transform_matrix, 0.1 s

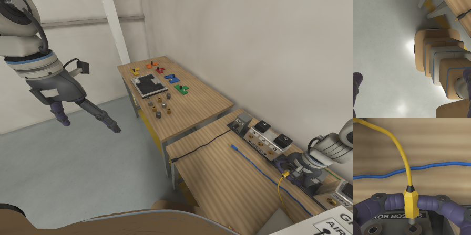R 332 -419 906, -1 1 -100, 81 58 0, 10, tips 0 -15 129, 0 12 128. L 258 273 1207, 0 0 -100, 0 -100 0, 126, tips 0 75 146, 0 -74 147. Base. Camera 95 12 1452, 68 11 -73, 15 -99 0
right matrix: -0.583 0.813 -0.015 0.332 0.813 0.583 0.012 -0.419 0.018 -0.005 -1.000 0.906; gripper: 0.010; thumb: 0.000 -0.015 0.129; index: 0.000 0.012 0.128
left matrix: 1.000 0.001 0.001 0.258 0.001 -1.000 0.002 0.273 0.001 -0.002 -1.000 1.207; gripper: 0.126; thumb: 0.000 0.075 0.146; index: 0.000 -0.074 0.147
base: 0.000 0.000 0.000

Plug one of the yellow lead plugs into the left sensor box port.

right matrix: -0.586 0.811 -0.009 0.337 0.810 0.586 0.011 -0.422 0.014 -0.001 -1.000 0.899; gripper: 0.000; thumb: 0.000 0.004 0.115; index: 0.000 -0.013 0.113
left matrix: 1.000 0.001 0.001 0.258 0.001 -1.000 0.001 0.273 0.001 -0.001 -1.000 1.207
